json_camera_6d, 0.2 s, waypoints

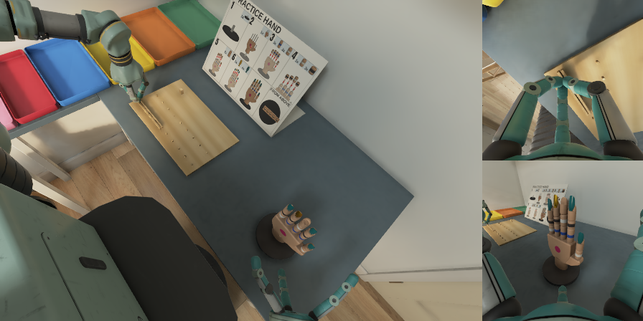R 117 222 497, 16 -86 48, 79 40 46, 142, tips 0 -109 127, 96 55 129, -96 55 129. L -363 -225 805, -11 46 88, 76 -53 38, 1, tips 0 9 146, 6 -4 146, -8 -5 146. Base. Camera 690, 11 -46 -88
{"right": {"position": [0.117, 0.222, 0.497], "rotation": [0.588, -0.304, -0.749, 0.793, 0.399, 0.460], "gripper": 0.142, "thumb": [0.000, -0.109, 0.127], "index": [0.096, 0.055, 0.129], "middle": [-0.096, 0.055, 0.129]}, "left": {"position": [-0.363, -0.225, 0.805], "rotation": [-0.643, -0.708, 0.292, 0.758, -0.532, 0.379], "gripper": 0.001, "thumb": [0.000, 0.009, 0.146], "index": [0.006, -0.004, 0.146], "middle": [-0.008, -0.005, 0.146]}, "base": [0.000, 0.000, 0.000]}

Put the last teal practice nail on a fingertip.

{"right": {"position": [0.117, 0.222, 0.497], "rotation": [0.588, -0.304, -0.749, 0.793, 0.399, 0.460], "gripper": 0.142, "thumb": [0.000, -0.109, 0.127], "index": [0.095, 0.055, 0.129], "middle": [-0.095, 0.055, 0.129]}, "left": {"position": [-0.362, -0.230, 0.796], "rotation": [-0.643, -0.708, 0.292, 0.758, -0.532, 0.378], "gripper": 0.000, "thumb": [0.000, 0.003, 0.143], "index": [0.000, 0.000, 0.143], "middle": [-0.002, 0.000, 0.143]}, "base": [0.000, 0.000, 0.000]}
